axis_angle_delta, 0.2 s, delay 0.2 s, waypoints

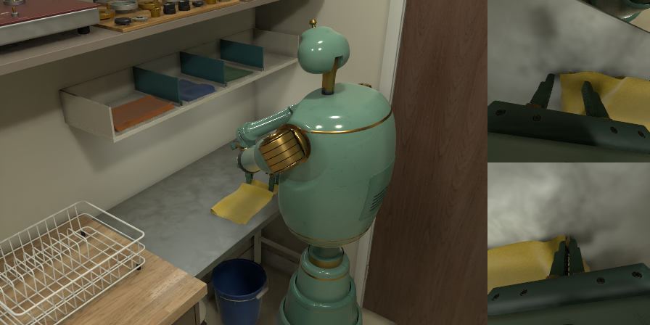R 452 -147 879, -9 4 -100, 11 -99 -5, 4. L 347 -179 875, 10 4 -99, -11 99 3, 47. Base. Camera -619 1250 1919, 54 -69 -48, -79 -62 -1

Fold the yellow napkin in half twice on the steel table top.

right position: 0.0 0.0 0.0; rotation: 0.11 0.32 -0.94 0.4; gripper: 0.2
left position: -0.1 0.4 -0.1; rotation: 0.37 -0.07 -0.93 0.3; gripper: 3.3
base: 0.0 0.0 0.0
